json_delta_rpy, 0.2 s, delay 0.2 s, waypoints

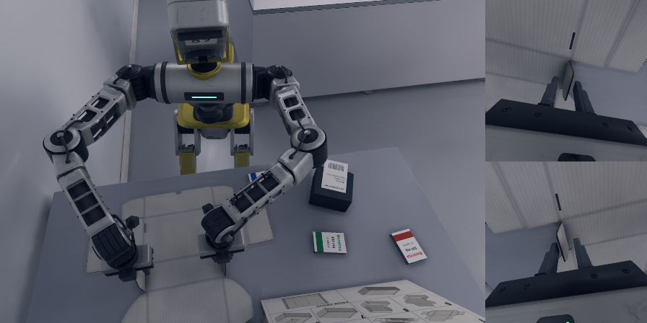R 569 -162 63, 2 1 -100, -18 98 1, 30. L 529 59 61, 2 0 -100, -18 98 0, 30. Base. Camera 787 101 887, -57 2 -82, 1 100 1

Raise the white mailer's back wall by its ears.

{"right": {"position": {"x": -0.1, "y": 0.1, "z": -0.2}, "rotation": {"roll": 0.7, "pitch": 0.4, "yaw": 0.0}}, "left": {"position": {"x": -0.2, "y": -0.1, "z": 0.1}, "rotation": {"roll": -0.7, "pitch": -0.2, "yaw": 0.0}, "grip": 0.00}}
